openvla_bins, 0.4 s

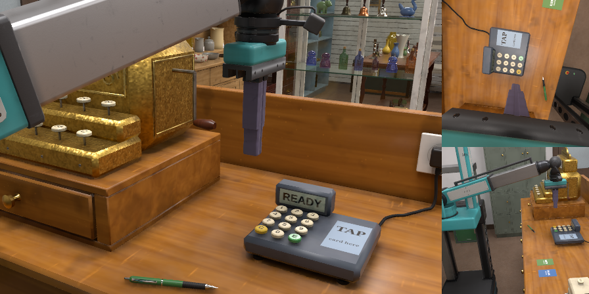R 51 -1 761, -2 95 31, -48 26 -84, 0. Camera 413, 2 -95 -30

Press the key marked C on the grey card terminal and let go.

136 184 132 128 128 128 3
